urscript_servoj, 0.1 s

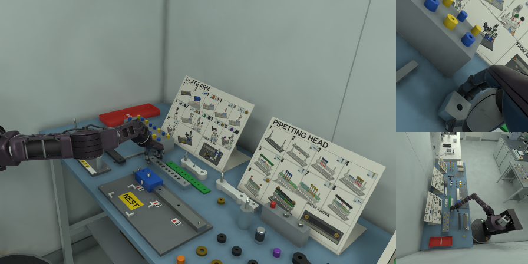R joints 111 54 -123 87 77 -46 45, 598 -303 14, 0 0 -100, 100 -7 0, 28, tips 12 18 104, 20 59 106, 5 59 105, -8 34 51, -18 33 46. Torso joints 531. Base. Camera -198 -1293 800, 65 61 -45, 71 -70 7
servoj([1.9451, 0.9504, -2.1422, 1.5217, 1.3519, -0.8090, 0.7817])
rq_move(167)
set_thumb([0.012, 0.018, 0.104])
set_index([0.020, 0.059, 0.106])
set_middle([0.005, 0.059, 0.105])
set_ring([-0.008, 0.034, 0.051])
set_little([-0.018, 0.033, 0.046])
set_torso([0.531])
set_base([0.000, 0.000, 0.0000])

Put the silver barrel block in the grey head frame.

servoj([1.9398, 0.9102, -2.1306, 1.5618, 1.3051, -0.8350, 0.8789])
rq_move(215)
set_thumb([0.014, 0.030, 0.102])
set_index([0.019, 0.053, 0.104])
set_middle([0.005, 0.054, 0.104])
set_ring([-0.008, 0.034, 0.049])
set_little([-0.018, 0.033, 0.044])
set_base([0.000, 0.000, 0.0003])
